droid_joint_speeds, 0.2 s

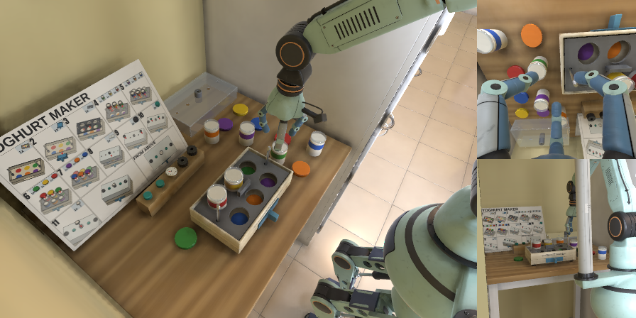R joints -6 13 110 0 48 -51, 426 44 981, 1 1 -100, 54 84 1, 61, tips 0 -39 146, 33 19 147, -33 19 147. Torso joints 255. Base. Camera 221 545 1527, 34 -53 -78, -81 -59 4

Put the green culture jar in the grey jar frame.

[0.37, 0.22, 0.04, 0.08, -0.26, -0.57, 0.57, 0.000, 0.000, 0.000, 0.000, 0.000, 0.000, 0.000, 0.000, 0.000, 0.000, 0.000, 0.000, 0.00]
